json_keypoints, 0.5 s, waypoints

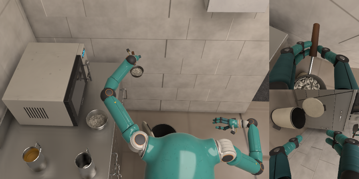R 419 -313 704, 19 88 -43, 8 42 90, 59, tips 0 -39 146, 12 38 147, -12 38 147. L 794 294 980, 74 -3 -67, 25 -91 33, 11, tips 0 15 145, 12 -13 146, -12 -13 147. Camera -552 185 2309, 62 5 -78, 5 -100 -3
{"right": {"points": [396.4, -419.0, 755.7, 415.9, -329.6, 668.6, 422.4, -296.3, 740.3], "thumb": [0.0, -38.8, 145.6], "index": [11.5, 37.6, 146.8], "middle": [-11.5, 37.6, 146.8]}, "left": {"points": [704.4, 297.9, 1060.5, 797.5, 279.6, 985.4, 789.6, 307.9, 975.1], "thumb": [0.0, 14.8, 144.7], "index": [11.5, -13.5, 146.3], "middle": [-11.5, -13.4, 147.1]}}

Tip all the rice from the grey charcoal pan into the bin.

{"right": {"points": [396.1, -418.9, 756.0, 415.7, -329.7, 668.6, 422.1, -296.1, 740.8], "thumb": [0.0, -39.1, 145.6], "index": [11.5, 37.9, 146.8], "middle": [-11.5, 37.9, 146.8]}, "left": {"points": [700.3, 207.4, 1048.3, 788.0, 179.5, 970.6, 785.7, 198.4, 963.9], "thumb": [0.0, -9.2, 132.7], "index": [11.5, 6.5, 137.3], "middle": [-11.5, 10.6, 134.1]}}
